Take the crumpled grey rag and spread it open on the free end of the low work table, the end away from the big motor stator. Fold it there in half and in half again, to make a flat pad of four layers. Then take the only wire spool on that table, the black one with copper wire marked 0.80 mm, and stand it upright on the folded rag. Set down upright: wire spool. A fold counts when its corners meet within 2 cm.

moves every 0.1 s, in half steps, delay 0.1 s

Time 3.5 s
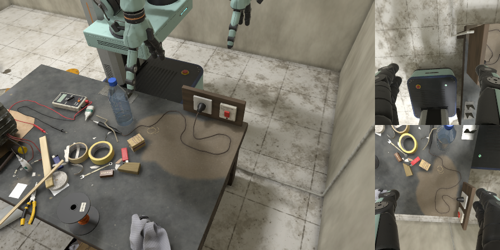C548 R455640432500600500541500591152t500408677i515590678m485590678e403518481 L540649500500600500459500409152t500592677i515409678m485409678e500533564

hold
R500504500 L500504500
R500514500e500514500 L500514500e500514500
R500528500e498532502 L500530500e500530502
R500542502e500542500 L500542500e500542500
R500552500e505542497 L500550500e501544496
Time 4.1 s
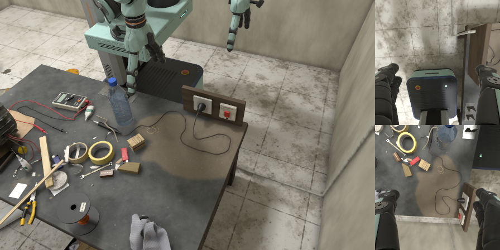C548 R455646432500600500541500591152t500408677i515590678m485590678e403523481 L540655500500600500459500409152t500592677i515409678m485409678e500538564

R500552500e505542495 L500550500e501544496
R500544500e500542498 L500544500e500542500
R500538502e500542502 L500538500e500540502
R500538500e500542502 L500538500e500540502
R500542500e500542500 L500542500e500542500
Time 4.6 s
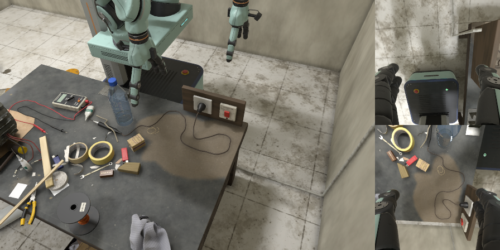C548 R455658432500600500541500591152t500408677i515590678m485590678e404534480 L540667500500600500459500409152t500592677i515409678m485409678e500550564

R500542500e500542500 L500542500e500542500
R500540500e500542500 L500542500e500542500
R500540500e500542500 L500540500e500542500
R500538500e498542502 L500536500e500540502
R500528500e493540507 L500528500e497538506
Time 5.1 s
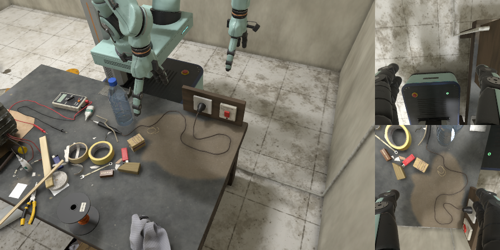C548 R455670432500600500541500591152t500408677i515590678m485590678e403546480 L540678500500600500459500409152t500592677i515409678m485409678e500561564

R500514500e493526505 L500514500e497522504
hold
R502500500
hold
hold
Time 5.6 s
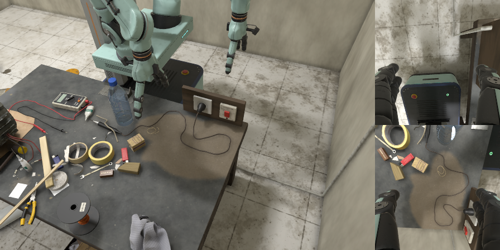C548 R455671432500600500541500591152t500408677i515590678m485590678e403549481 L540680500500600500459500409152t500592677i515409678m485409678e499564564

R498502488500518500500
R498502471500540500500t500504500i500496500m500496500
R497504455500560500500t500507500i500493500m500493500
R497506445500576500500t500510500i500490500m500490500
R498506437500588500500t500511500i500490500m500490500
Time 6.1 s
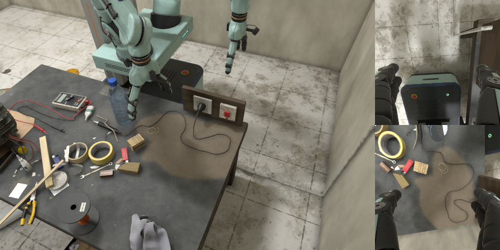C548 R454672423500600500575500567145t500415677i515583679m485583679e407550477 L540680500500600500459500409152t500592677i515409678m485409678e499564564

R498506435500592500500t500509500i500489500m500489500
R498506435498594500500t500507500i500489500m500489500
R496506435498594500500t500506499i500490499m500490499
R496510433498594500500t500506499i500490499m500490499
R497514431500594500500t500506500i500489500m500489500
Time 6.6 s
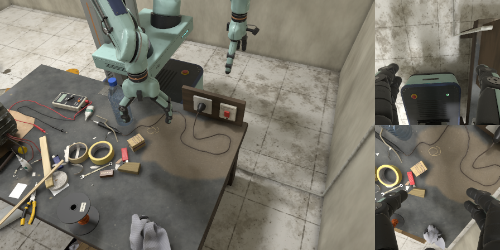C548 R453674405500600500599500485116t500428677i515566678m485566678e416554467 L540680500500600500459500409152t500592677i515409678m485409678e499564564

R499516431500594500500t500507500i500489500m500489500
R496518433498594500500t500508500i500488500m500488500
R496518435498594500500t500509500i500488500m500488500
R498518435498592500500t500509500i500488500m500488500
R498518433498592500500t500509500i500488500m500488500
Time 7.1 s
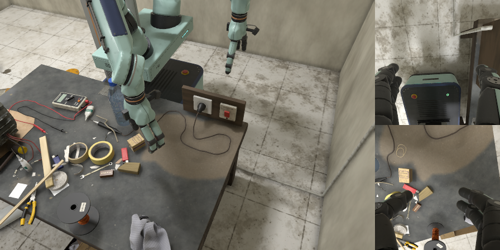C548 R453679387500600501551501414088t500439677i515550678m485550678e426561456 L540680500500600500459500409152t500592677i515409678m485409678e499564564

R494520432498594500500t500509500i500488500m500488500
R493526428494594497500t500509500i500489500m500489500
R492530424491594493500t500510500i500495500m500495500
R492532424489594492500t500510500i500496500m500496500
R489532425489592492500t500511500
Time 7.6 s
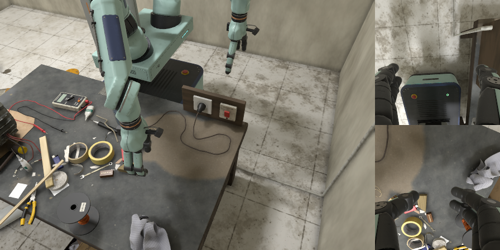C548 R451686367502600496465497406061t500453677i515537678m485537678e436571446 L540680500500600500459500409152t500592677i515409678m485409678e499564564

R493530430489586492500t500502500i500497500m500497500
R492528436489578492500t500511498i500490498m500490498
R494522448491562493500t500502500i500499500m500499500
R496516463493544495500t500501500
R497508481496522497500t500500501i500505501m500505501
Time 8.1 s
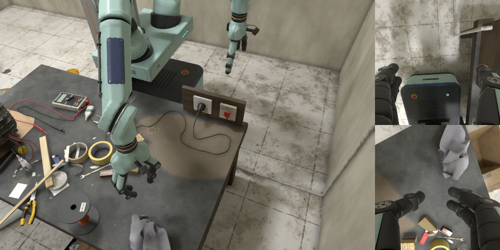C548 R449693352503599487415496447049t500462676i515533678m485533678e443581438 L540680500500600500459500409152t500592677i515409678m485409678e499564564

R499502496498506500500
hold
hold
R502508498494508501500t500502500i500498500m500498500
R503516496490516500500t500505500i500495500m500495500
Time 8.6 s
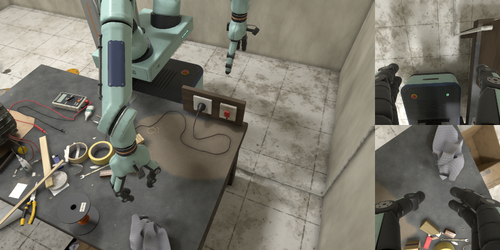C548 R449694351502599485413494451050t500463677i515535678m485535678e444581439 L540680500500600500459500409152t500592677i515409678m485409678e500564564

R503526496484524501500t500504499i500497499m500497499
R503534494478532501500t500514497i500490498m500490498
R505540495476538500500t500502500i500499500m500499500
R505542493473540502500t500507498i500494499m500494499
R505544493473540502500t500495501i500503501m500503501
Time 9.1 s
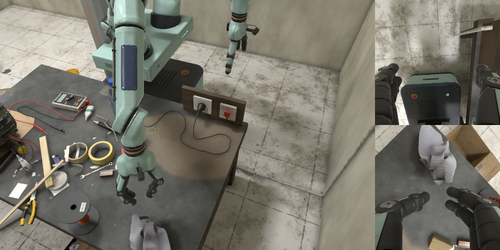C548 R450703349494594467403488481034t500472675i515528677m485528677e455583442 L540680500500600500459500409152t500592677i515409678m485409678e499564564

R505542493473540502500t500496501
R503540492473538502500
R507536493475534502500
R505526495481526503500
R503518496488518502500
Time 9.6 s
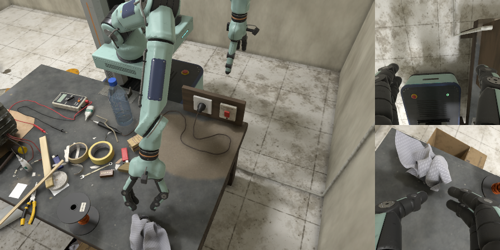C548 R451713346480586452402486516040t500468676i515530678m485530678e475595446 L540680500500600500459500409152t500592677i515409678m485409678e499564564

R500510498492510501500
hold
hold
hold
R498512489
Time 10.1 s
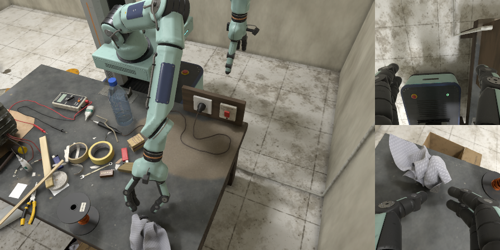C548 R451714346478584450403487521040t500468676i515530678m485530678e478597447 L540680500500600500459500409152t500592677i515409678m485409678e499564564

R496524477502500500500
R494532473
R494526475
R496516485
hold
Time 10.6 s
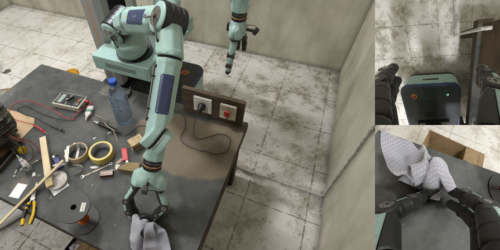C548 R450721340477584451403486521040t500468676i515530678m485530678e477605441 L540680500500600500459500409152t500592677i515409678m485409678e499564564

hold
hold
hold
Rt500502500i500498500m500498500
Rt500505500i500496500m500496500
hold
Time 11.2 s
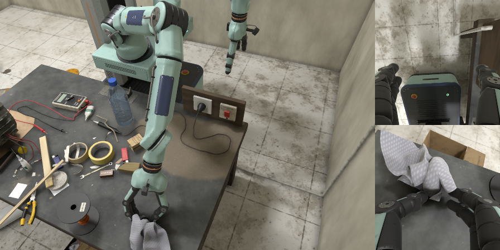C548 R450721340478584451403486521037t500470676i515529678m485529678e477605441 L540680500500600500459500409152t500592677i515409678m485409678e500564564

Rt500505500i500496500m500496500
Rt500505500i500496500m500496500
Ri500496500m500496500
Rt500504500i500496500m500496500
Rt500504500i500496500m500496500
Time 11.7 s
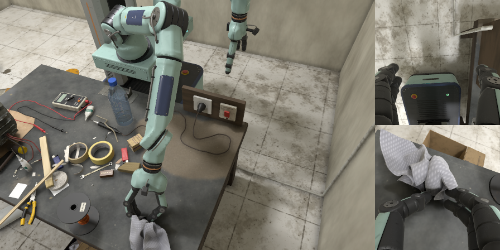C548 R450721340478584451403486521024t500477676i515523678m485523678e477605441 L540680500500600500459500409152t500592677i515409678m485409678e500564564

Rt500504500i500496500m500496500
Rt500504500i500496500m500496500
Rt500504500i500496500m500496500
Rt500505500i500496500m500496500
Ri500496500m500496500
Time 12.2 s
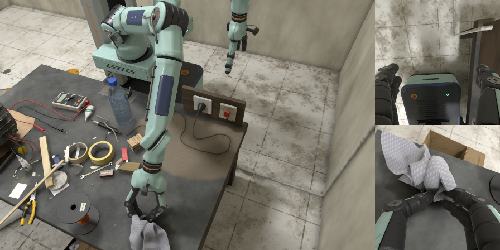C548 R450721340478584451403486521013t500483676i515518678m485517678e477605441 L540680500500600500459500409152t500592677i515409678m485409678e500564564

Rt500505500i500496500m500496500
Rt500505500i500496500m500496500
Ri500495500m500496500
Rt500505500i500495500m500496500
Rt500505500i500495500m500496500
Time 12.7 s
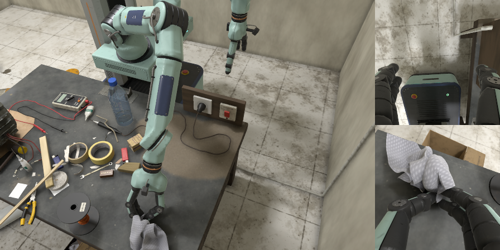C548 R450721340477584451403486521001t500489677i515512678m485512678e477605441 L540680500500600500459500409152t500592677i515409678m485409678e500564564

Rt500505500i500495500m500496500
Rt500505500i500495500m500496500
Ri500493500m500495500
Rt500502499i500492499m500494500
Rm500493499
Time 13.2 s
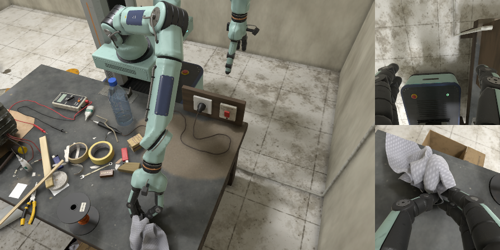C548 R450721340477584451403486521000t500491678i515509680m485509679e477605441 L540680500500600500459500409152t500592677i515409678m485409678e500564564

Rt500512495i500489495m500491496
Rt500524488i500482491m500484492
Rt500534480i500474485m500477486
Rt500533480i500473485m500476487
hold
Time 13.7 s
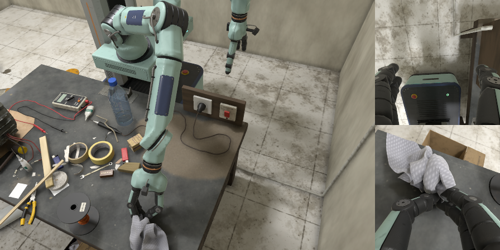C548 R450721340477584451403486521000t500493677i515508679m485506678e477605441 L540680500500600500459500409152t500592677i515409678m485409678e500564564

hold
hold
R501480504
R505460509
R506446511
R506440511
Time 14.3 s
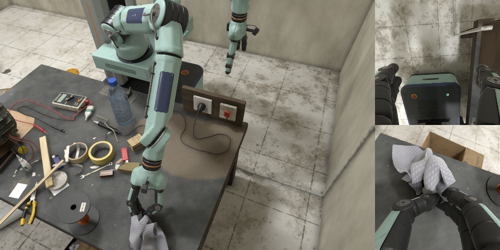C548 R450715342478584451403486521000t500493677i515508679m485506678e477599445 L540680500500600500459500409152t500592677i515409678m485409678e499564564

R503432507
R502426500
R502436498
R502450498
R502474498
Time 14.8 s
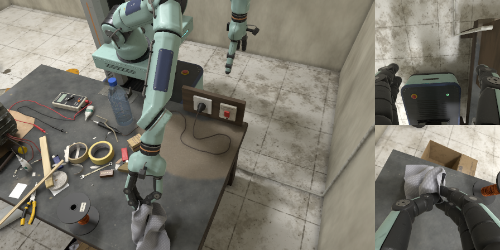C548 R451698342478584451403487521000t500493677i515508679m485506678e477590451 L540680500500600500459500409152t500592677i515409678m485409678e500564564

hold
R500500500
hold
hold
hold
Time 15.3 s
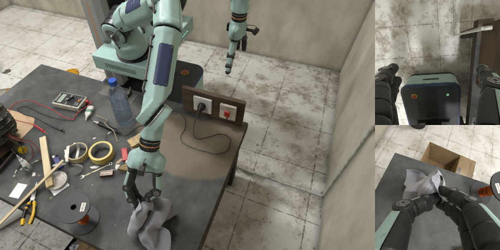C548 R451696342477584451403486521000t500493677i515508679m485506678e477590451 L540680500500600500459500409152t500592677i515409678m485409678e500564564

hold
hold
R499480492
R499458482
R498436471
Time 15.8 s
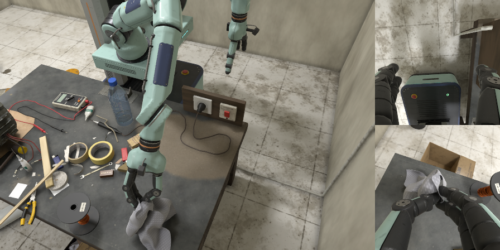C548 R451693341477584451403486521000t500493677i515508679m485506678e476589451 L540680500500600500459500409152t500592677i515409678m485409678e500564564

R497424467
R497418465
R498414463
R498412463502498498500
R497410467503494496500
